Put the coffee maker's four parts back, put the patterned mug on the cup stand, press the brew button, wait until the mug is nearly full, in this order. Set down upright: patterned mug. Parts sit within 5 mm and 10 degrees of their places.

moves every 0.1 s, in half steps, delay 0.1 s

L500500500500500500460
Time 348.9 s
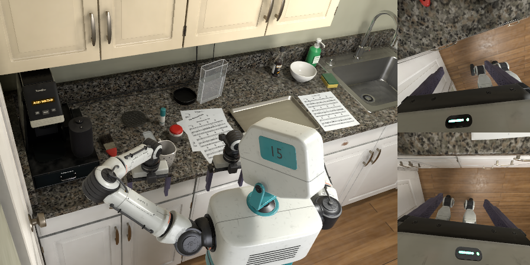C543 R567838526500600500596500527128e640781541 L492837507500600500596500527128e461744443

L488492504506500502460
L466480513514500504460
L445468522524498503500
L429460526532498505460
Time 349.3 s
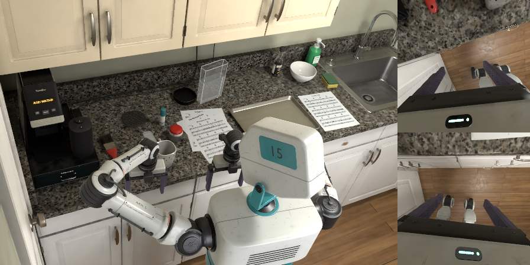C543 R567838526500600500596500527128e640781541 L487834509498600508596500527109e459745440

L425458526536498507460
L427460526536496507460
L435464530536496507463
L441468532536496507500
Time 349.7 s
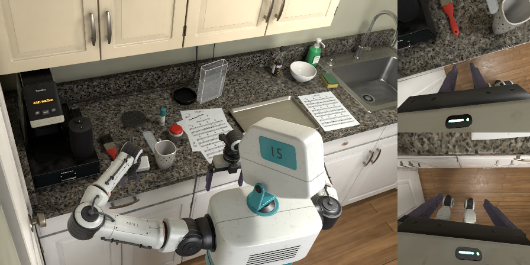C543 R567838526500600500596500527128e640781541 L471825514494594534596495528029e453758422

L447470533536494507500
L453470533538494507500e494668490
L459472529536494507500e506662500
L463476521530494505500e518624506
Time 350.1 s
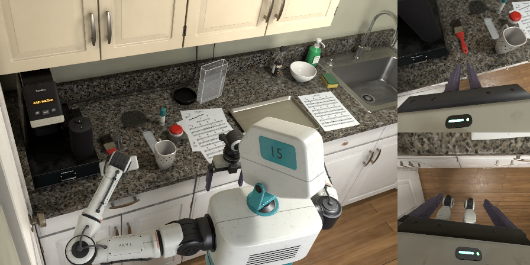C543 R567838526500600500596500527128e640781541 L461819522490580559595491529022e450788415

L474484513520494503500e516570502
L488492504
L498500500
L500500500500500502500
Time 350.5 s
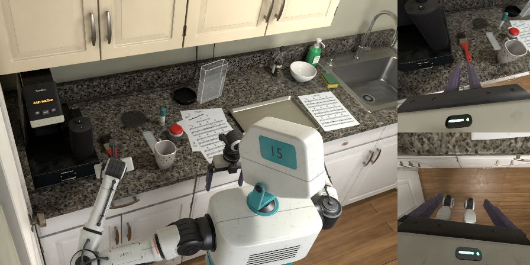C543 R567838526500600500596500527128e640780541 L456816524486573567594489531022e453805415

L500500500
hold
B503500496
B510500485
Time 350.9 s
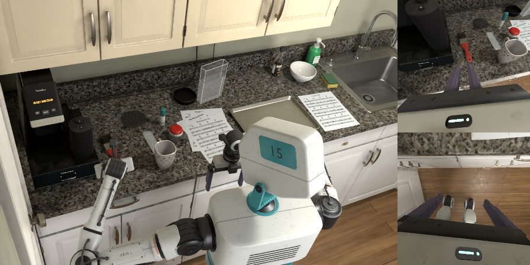C543 R567838526500600500596500527128e640780541 L456816524486572568595490531022e452805416

B520499470
L502502506 B530499456
R502502504 B538498445
L500500504 B543498437
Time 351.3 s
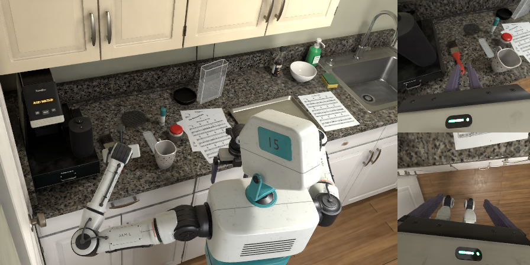C543 R574838537500600500599500517128e647780543 L464816547493572569597490521022e450805434

B546497431
R502500500 L502500502 B548497428
B548497429
B545497433
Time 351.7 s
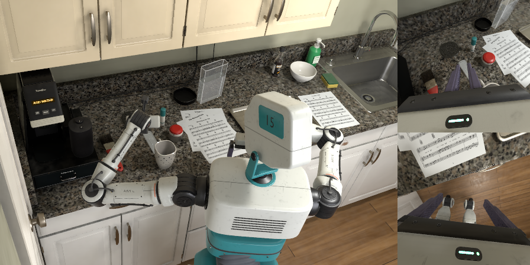C543 R593838558500600500600500496128e664780549 L487816590507573568599490500022e449804481

B540497441
B533498451
B524499463
L496498496 B515500477
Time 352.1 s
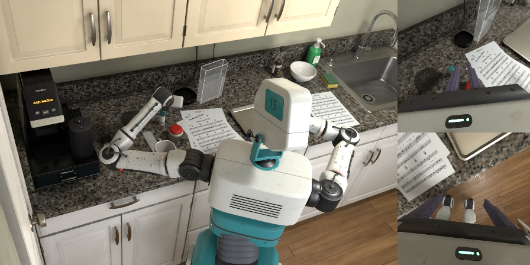C543 R611838571500600500598500479128e681780550 L512816622519573566598490484022e456804523

R498498498
R496500498
L498500498
R500500500
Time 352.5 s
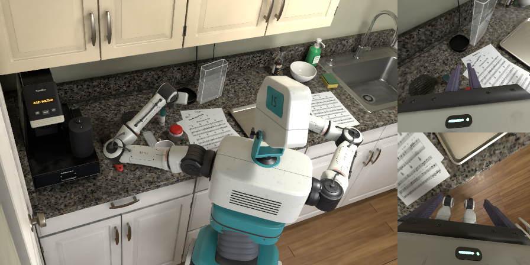C543 R613838573500600500597500477128e684781550 L515816625520572566598490481022e459804532

hold
hold
hold
L498480514508506502500
L501456530518514504500
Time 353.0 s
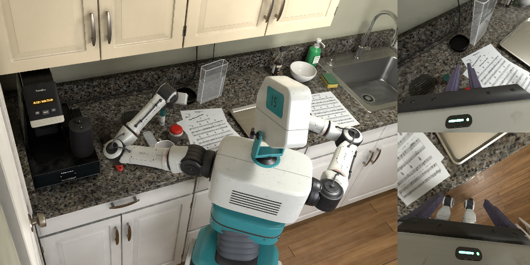C543 R613838573500600500597500477128e684780550 L515816625521572566598490480022e459805532

L511432548532522499500
L524418559542530491500
L534434563543534479500
L538456563541534471500
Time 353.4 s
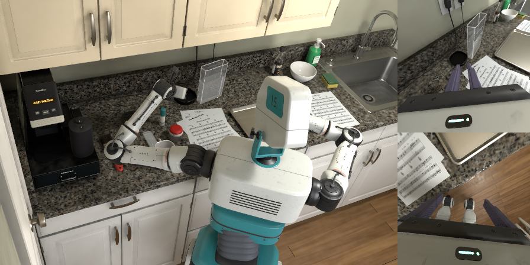C543 R613838573500600500597500477128e684780550 L518803635533557575593494464022e460807533

L540468559529536481500
L537468553520534497500e505472542
L533466551516532506500e507460554
L531478547508528510500e526476569
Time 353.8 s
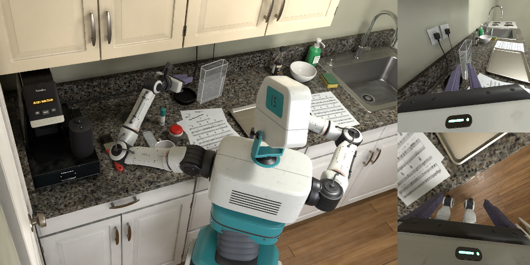C543 R613838573500600500597500477128e684781550 L527793649561534572577496437022e465809542

L535494543498524512500e548496583
L541502541492520514500e565500590
L543502539490518516500e573494590
L541502535490516516500e570480582
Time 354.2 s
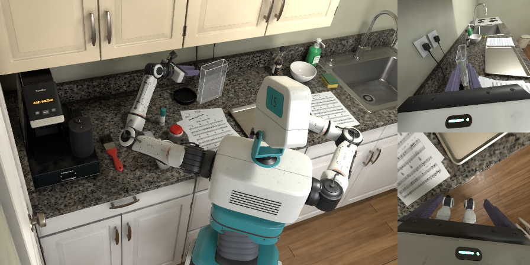C543 R613838573500600500597500477128e684780550 L535791659569541560565501424022e478808562

L537502531489514518500
L525500521490508514500
hold
L498502500498500502500
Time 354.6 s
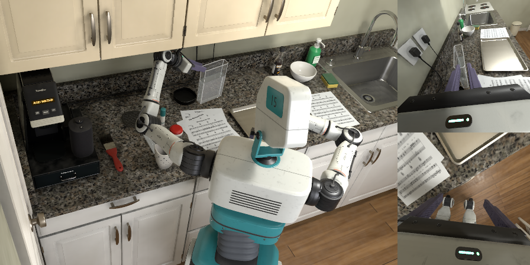C543 R613838573500600500597500477128e684780550 L542792664569552550557502418022e486802571

L498502500
hold
hold
L508500506
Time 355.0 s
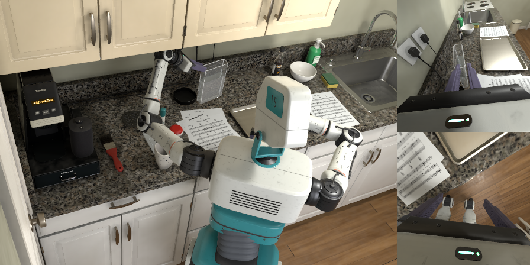C543 R613838573500600500597500477128e684780550 L542792664569553549557502418022e487801572

L522502515502498500500
L539504525
L547506529500496500500
L545510529498496502500
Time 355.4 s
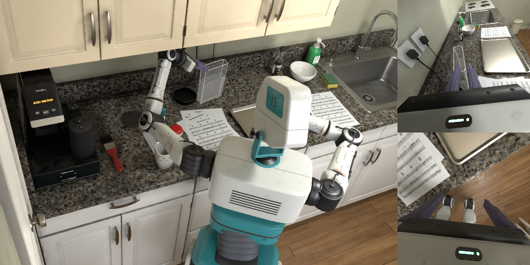C543 R613838573500600500597500476128e684780550 L546792667569553550558502418022e490801574

L535518523496498506500
L522524517492498512500
L512530510488498516500
L508532504486498516500
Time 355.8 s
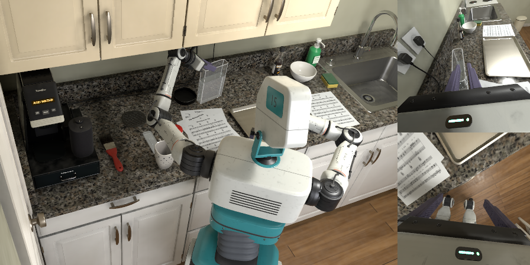C543 R613838573500600500597500477128e684780550 L554796672565558549559502419022e497799578

L508532504488498516500
L504524502492500512500
L502512500496500506500
hold
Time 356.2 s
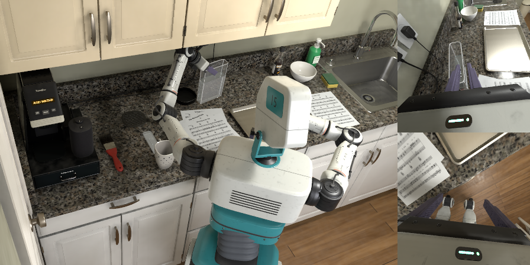C543 R613838573500600500597500477128e684780550 L556802673558569544559502420022e502796581

L500498500500500500478
hold
L500500500
hold
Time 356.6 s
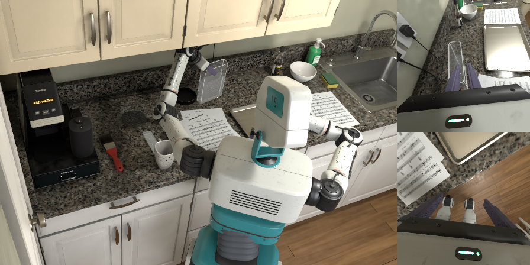C543 R613838573500600500597500477128e684780550 L556803673557569544560502420022e502795581

hold
hold
hold
hold
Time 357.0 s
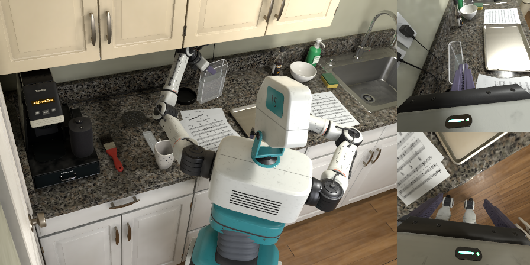C543 R613838573500600500597500477128e684780550 L556803673557569544559502420003e502795581

hold
Le492494498
Le486488496
Le482484494
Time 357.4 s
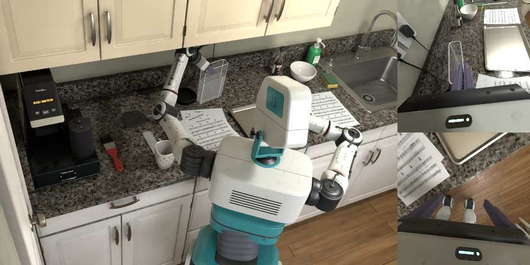C543 R613838573500600500597500477128e684781550 L556803673557569544559502420003e501795581

L500492500504500496500
L498482498508500490500
L494476484512500486500
L483472462514500484500
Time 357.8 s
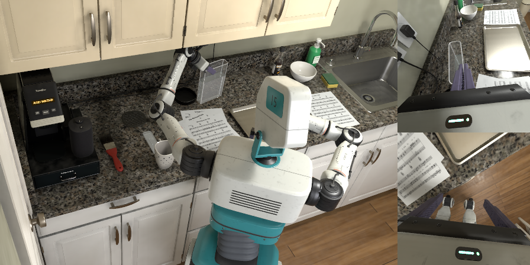C543 R613838573500600500597500477128e684781550 L555802673558568545560502420003e498794580

L472476443510500490500
L470478433506500494500
L474482433
L474486433504500496500
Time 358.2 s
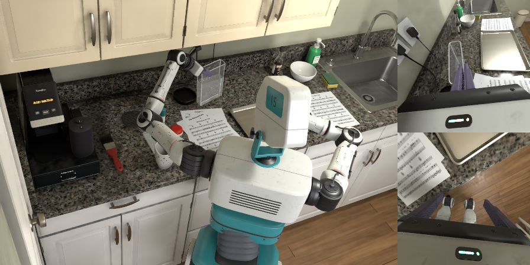C543 R613838573500600500597500477128e684780550 L550799662563561549560502420003e485800571

L476486425506498496500
L478482413504496496500
L479468409502494498500
L478452411500490500500
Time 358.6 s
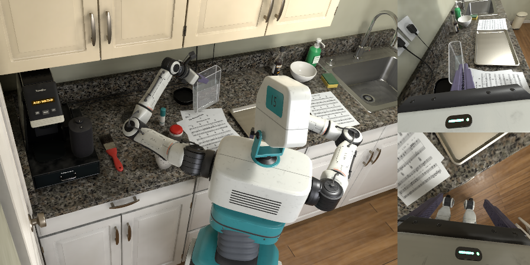C543 R613838573500600500597500477128e684781550 L545798646563559551562502422003e472801558

L476434417502486502500
L474422421500482502500
L466416427500480502500
L458416431500478502500
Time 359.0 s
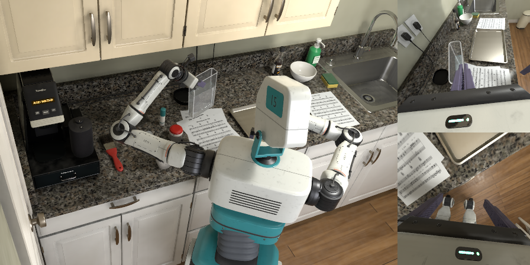C543 R613838573500600500597500476128e684781550 L539785625554563556571501430003e462791547

L444420436500474500500
L432424440502470500500
L419440450502466500500
L405456461500464500500
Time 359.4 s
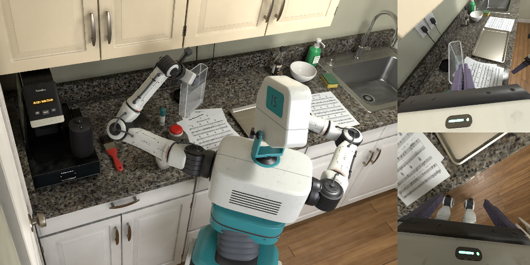C543 R613838573500600500597500477128e684780550 L528772612542566562582502443003e461785544

L397476471500462500500
L393490477500462502500e464448359
L389502479500462504500e478454357
L387512479500460502500e493474376
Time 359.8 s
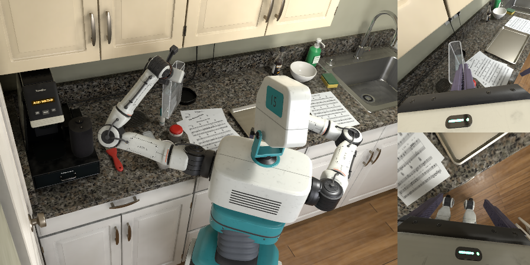C543 R613838573500600500597500477128e684780550 L507768605523568569594501467003e454777524

L387518479500460500500
L385516475500462502500
L387510471500462502500
L391504465500462502500
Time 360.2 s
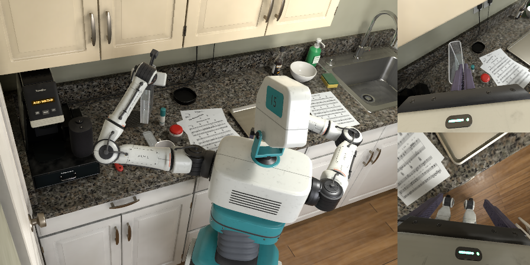C543 R613838573500600500597500477128e684781550 L483772600502569572600501495003e454773500

L397494459502462502500
L401484451502462502500
L408472443502462502500
L416462438502464502500
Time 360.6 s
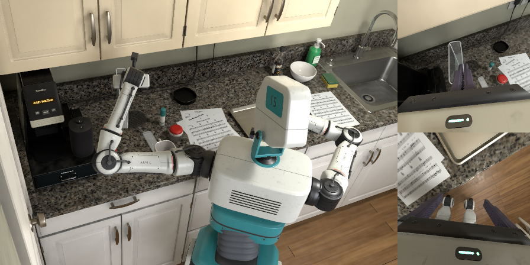C543 R613838573500600500597500477128e684781550 L459772592482570569597502524003e457771488

L432462446504470502500
L451468457504478502500
L473478475504486502500
L492486490
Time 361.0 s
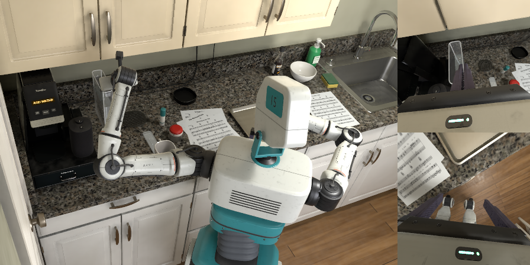C543 R613838573500600500597500477128e684780550 L443766580466570563589501547003e460768481

hold
hold
hold
L502494500502500504500
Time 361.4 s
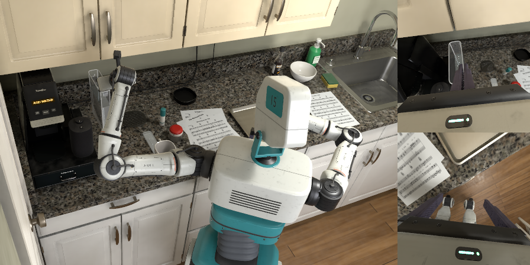C543 R613838573500600500597500477128e684780550 L443765579465570563588501548003e460768481

L496494502
L476494507502504506500
L452494513504506506500
L433492520506506508500
